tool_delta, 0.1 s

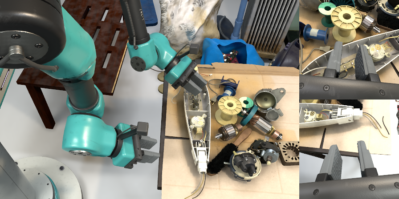R 3 678 387, 81 57 13, 16 0 -99, 30. L 156 709 634, 76 44 -48, -55 2 -84, 25. Camera 807, 0 77 64, 100 0 0

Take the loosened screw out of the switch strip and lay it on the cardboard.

R500500500500500500500 L486523514494492502500
